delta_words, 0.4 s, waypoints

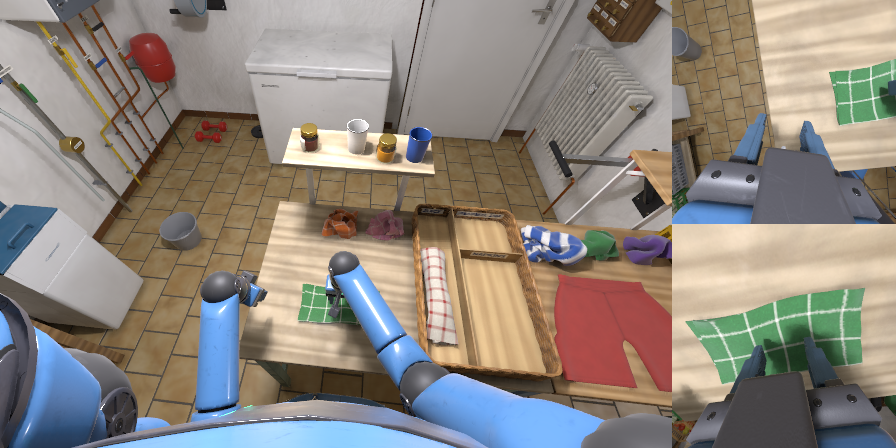R 20 875 341, 0 100 0, 99 0 -10, 56. L -233 785 333, 4 93 37, 90 13 -41, 50. Base. Head 6 54. Camera 918, 0 81 58, 100 0 0

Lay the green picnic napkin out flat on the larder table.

R down 29 away 3 tipaway 0 L right 0 B500500500
